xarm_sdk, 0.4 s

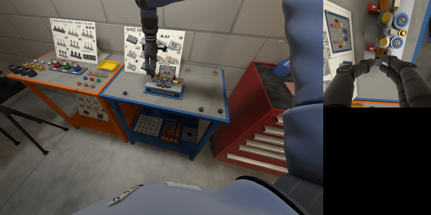R 776 1 115, 0 1 -100, -95 31 0, 11, tips 0 -17 177, 15 16 178, -15 17 179. Base. Camera 133 -9 536, 63 -4 -77, -7 -100 0
arm.set_servo_cartesian([775.8, 1.1, 114.6, 180.0, 0.4, -107.9])
arm.set_gripper_position(63)
arm.move_thumb(0.0, -17.2, 176.9)
arm.move_index(15.2, 16.1, 178.3)
arm.move_middle(-15.2, 17.0, 178.6)
base.move(0.0, 0.0, 0.0)

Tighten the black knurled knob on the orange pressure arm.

arm.set_servo_cartesian([774.8, -0.4, 112.4, 180.0, 0.1, -154.9])
arm.set_gripper_position(0)
arm.move_thumb(0.0, -15.9, 175.8)
arm.move_index(15.2, 15.9, 177.8)
arm.move_middle(-15.2, 11.0, 176.6)
base.move(0.0, -0.1, 0.0)
